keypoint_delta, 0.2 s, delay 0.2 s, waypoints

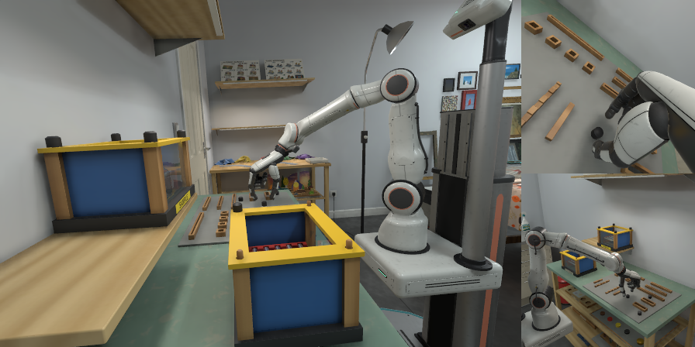R -1 289 1064, -4 100 0, -100 -4 -7, 29, tips 21 32 177, 21 102 178, 9 61 105, -14 57 93, -30 55 84. Base. Camera 342, -1 18 98, 100 5 0

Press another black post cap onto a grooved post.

R500502502497501498506501499t500502500i500498500m500500500r500499499l500500500 B500500501
